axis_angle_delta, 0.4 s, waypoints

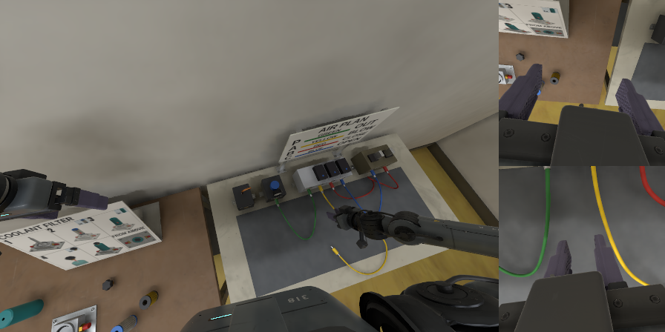R 214 -389 97, 29 7 -96, 22 -98 0, 31. L 331 348 490, 0 0 -100, 0 -100 0, 94. Base. Head -11 69. Camera 215 -10 857, 36 -7 -93, -19 -98 0

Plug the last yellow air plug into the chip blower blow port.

right position: -15.4 0.8 -2.6; rotation: 0.05 -0.15 0.99 12.4
left position: 0.0 0.0 0.0; rotation: 1.00 -0.03 0.04 0.1
base: 0.0 0.0 0.0
